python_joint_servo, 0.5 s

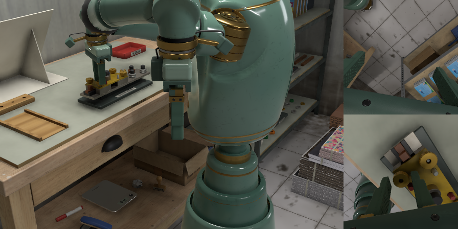R joints 101 23 -97 103 -119 101 18, 443 -59 106, 0 0 -100, 50 -86 0, 33. L joints 112 15 67 111 24 128 3, 184 577 276, 0 0 -100, 0 100 0, 110. Torso joints 330. Base. Camera 181 1317 638, 2 -90 -43, -100 -1 -1
right.servo_j([1.759, 0.401, -1.692, 1.799, -2.079, 1.758, 0.322])
right.gripper.move(0.033)
left.servo_j([1.954, 0.263, 1.171, 1.937, 0.420, 2.227, 0.060])
left.gripper.move(0.110)
torso.move(0.330)
base.move(0.000, 0.000, 0.000)

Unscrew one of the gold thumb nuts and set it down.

right.servo_j([1.638, 0.407, -1.550, 1.801, -2.246, 1.922, 1.356])
